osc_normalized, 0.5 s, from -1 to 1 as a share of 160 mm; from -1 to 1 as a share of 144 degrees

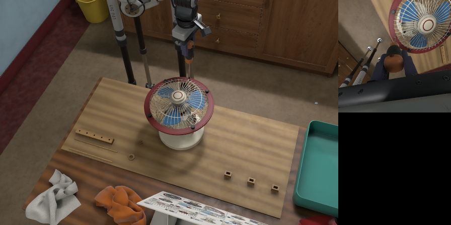R 545 286 377, 0 -1 -100, 92 -38 1, 31. Base. Camera 1413 462 1297, -54 -17 -83, -19 98 -8

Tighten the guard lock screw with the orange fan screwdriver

[-0.024, -0.007, 0.005, 0.001, 0.001, 0.383, 1.00, 0.000, 0.000, 0.000]
